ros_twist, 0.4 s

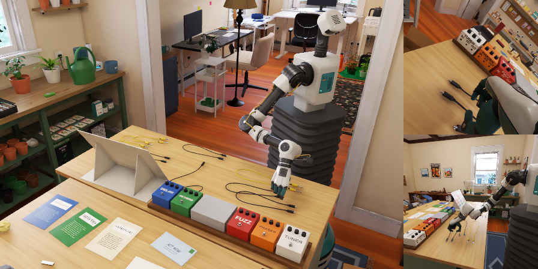R 366 -457 42, 0 0 -100, 67 -74 0, 12, tips 17 28 107, 17 66 108, 6 43 74, -10 40 66, -21 39 59. Base. Camera 1341 -1331 1051, -79 38 -48, 43 90 0

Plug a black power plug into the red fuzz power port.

twist: {linear: {x: 0.002, y: 0.001, z: -0.001}, angular: {x: 0.00, y: 0.01, z: 0.00}}
gripper: {position: 0.012}
thumb: {thumb_x: 0.000, thumb_y: 0.000, thumb_z: 0.000}
index: {index_x: 0.000, index_y: 0.000, index_z: 0.000}
middle: {middle_x: 0.000, middle_y: 0.000, middle_z: 0.000}
ring: {ring_x: 0.000, ring_y: 0.000, ring_z: 0.000}
little: {little_x: 0.000, little_y: 0.000, little_z: 0.000}
cmd_vel: {linear: {x: 0.098, y: 0.069}, angular: {z: 0.001}}
